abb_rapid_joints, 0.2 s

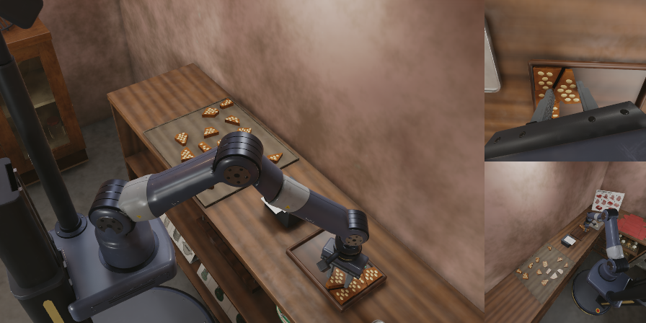R joints 35 62 59 0 59 120, 533 -337 46, -1 0 -100, -42 91 1, 43. Torso joints 497. Base. Camera -22 -787 1130, 35 63 -69, 87 -49 0
MoveAbsJ [35.4,62.2,58.7,0.0,59.4,119.8], vmax, fine, tool0;
g_MoveTo 42.6;
Set_torso [496.5];
Set_base [0.0,0.0,0.0];

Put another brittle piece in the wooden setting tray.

MoveAbsJ [35.6,62.8,58.4,0.0,59.2,119.7], vmax, fine, tool0;
g_MoveTo 38.1;
Set_base [0.0,0.2,0.0];
